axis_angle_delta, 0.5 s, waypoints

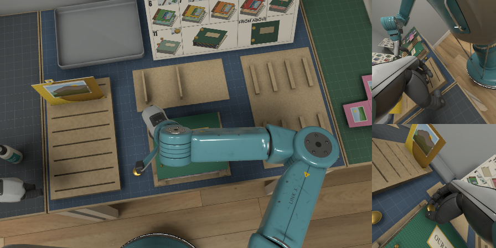R 474 -104 61, 0 1 -100, 96 27 0, 15, tips 15 31 124, 23 61 125, 6 61 125. L 345 226 94, 0 0 -100, -1 100 0, 23, tips 16 -20 106, 17 -73 107, 6 -44 74. Base. Camera 199 -143 979, 29 -4 -95, -14 -99 0

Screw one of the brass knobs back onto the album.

right position: -0.1 0.1 -0.2; rotation: -0.01 0.01 -1.00 53.0; gripper: 0.0; thumb: 0.3 2.4 -0.9; index: -0.2 -1.3 -0.5; middle: 0.0 -1.1 -0.5
left position: 0.0 0.0 0.0; gripper: 2.3; thumb: 0.0 0.0 0.0; index: 0.0 0.0 0.1; middle: 0.0 0.0 0.0
base: 0.0 0.0 0.0
